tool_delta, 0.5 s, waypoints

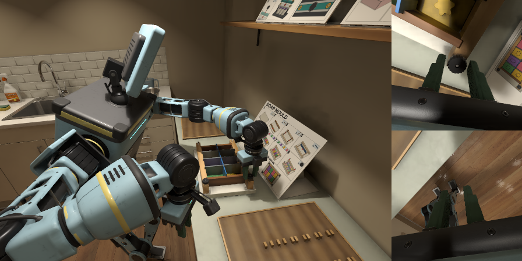R -50 474 328, 0 100 0, -38 0 -92, 22. L 200 582 635, 0 100 0, 94 0 34, 35. Base. Camera 674, -2 49 87, 100 4 0

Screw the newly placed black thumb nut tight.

R500500500500500500500 L500500503499500630465 B500500500
